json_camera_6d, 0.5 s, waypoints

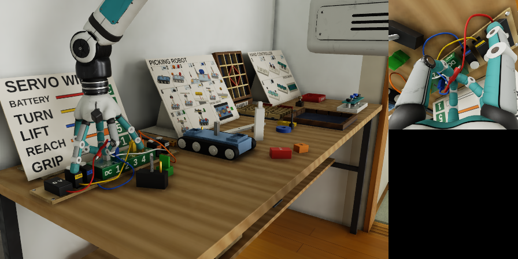R -223 59 846, 2 96 29, -77 -17 61, 10, tips 0 -13 132, 94 -31 143, 8 11 132, -7 11 132, -94 -31 143. Base. Camera 342, 0 -97 -26
{"arm": {"position": [-0.223, 0.059, 0.846], "rotation": [-0.637, 0.233, -0.735, -0.771, -0.169, 0.615], "gripper": 0.010, "thumb": [0.000, -0.013, 0.132], "index": [0.094, -0.031, 0.143], "middle": [0.008, 0.011, 0.132], "ring": [-0.007, 0.011, 0.132], "little": [-0.094, -0.031, 0.143]}, "base": [0.000, 0.000, 0.000]}

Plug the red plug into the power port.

{"arm": {"position": [-0.229, 0.077, 0.841], "rotation": [-0.579, 0.247, -0.777, -0.815, -0.152, 0.559], "gripper": 0.000, "thumb": [0.000, -0.010, 0.130], "index": [0.094, -0.031, 0.143], "middle": [0.006, 0.008, 0.131], "ring": [-0.006, 0.009, 0.131], "little": [-0.094, -0.031, 0.142]}, "base": [0.000, 0.000, 0.000]}
